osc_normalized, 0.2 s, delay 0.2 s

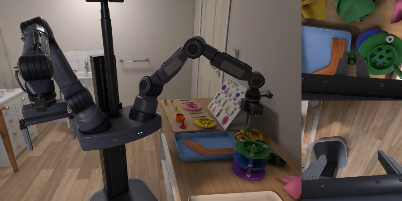R 410 -344 1099, 0 0 -100, 0 -100 0, 110. L 498 499 960, 0 0 -100, 91 -40 0, 14. Base. Camera 1019 -336 1410, -82 46 -34, 50 87 -3

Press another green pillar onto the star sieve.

[0.000, 0.000, 0.000, 0.000, 0.000, 0.000, -1.00, 0.230, -0.025, -0.037, 0.000, 0.000, 0.000, 0.99, 0.000, 0.000, 0.000]
